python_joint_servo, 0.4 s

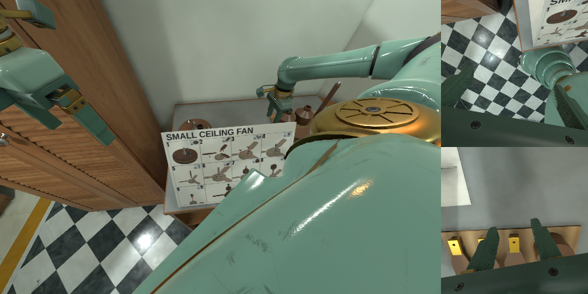R joints 71 104 -90 108 110 -78 -32, 276 -558 942, 0 0 -100, 86 -51 0, 46. L joints 120 12 -89 92 153 -117 58, 404 -4 1208, 0 0 -100, -89 -46 0, 110. Torso joints 370. Base. Head -46 54. Camera 105 -53 1397, 41 -42 -81, -72 -70 0
right.servo_j([1.241, 1.812, -1.568, 1.891, 1.920, -1.356, -0.563])
right.gripper.move(0.046)
left.servo_j([2.094, 0.203, -1.550, 1.611, 2.675, -2.034, 1.014])
left.gripper.move(0.110)
torso.move(0.370)
base.move(0.000, 0.000, 0.000)
head.move(-0.800, 0.950)

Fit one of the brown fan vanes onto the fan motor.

right.servo_j([1.197, 2.036, -1.644, 1.902, 1.955, -1.217, -0.741])
left.servo_j([2.098, 0.203, -1.550, 1.611, 2.678, -2.037, 1.015])
torso.move(0.369)
